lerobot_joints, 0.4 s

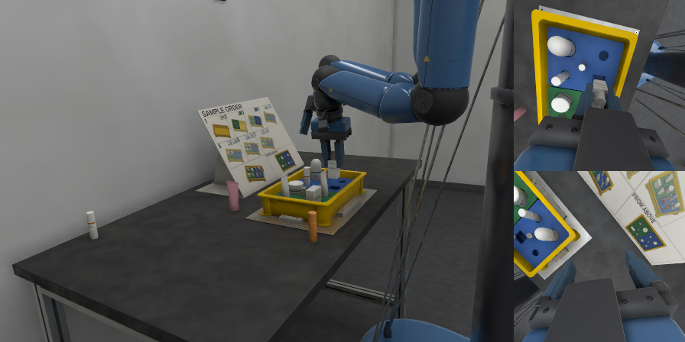R joints 22 -9 117 18 -99 -62, 404 -271 937, 24 23 -94, 70 -71 0, 94. L joints -42 -5 108 9 -98 -61, 307 -37 899, -5 -16 -99, -97 25 1, 25. Torso joints 786. Base. Camera 181 1010 1167, 31 -92 -26, -95 -30 -6
{"right_j1.pos": 21.6, "right_j2.pos": -9.5, "right_j3.pos": 117.3, "right_j4.pos": 18.0, "right_j5.pos": -99.0, "right_j6.pos": -62.2, "right_grip.pos": 100, "left_j1.pos": -42.3, "left_j2.pos": -5.2, "left_j3.pos": 107.8, "left_j4.pos": 8.8, "left_j5.pos": -98.4, "left_j6.pos": -60.7, "left_grip.pos": 26, "t1.pos": 786.1, "forward.pos": 0.0, "left.pos": 0.0, "turn_left.pos": 0.0}

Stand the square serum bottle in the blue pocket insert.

{"right_j1.pos": 21.7, "right_j2.pos": -9.4, "right_j3.pos": 117.2, "right_j4.pos": 18.1, "right_j5.pos": -99.0, "right_j6.pos": -62.2, "right_grip.pos": 100, "left_j1.pos": -42.8, "left_j2.pos": -5.5, "left_j3.pos": 104.8, "left_j4.pos": 8.6, "left_j5.pos": -94.6, "left_j6.pos": -61.6, "left_grip.pos": 0, "t1.pos": 786.1, "forward.pos": 0.1, "left.pos": 0.1, "turn_left.pos": 0.0}
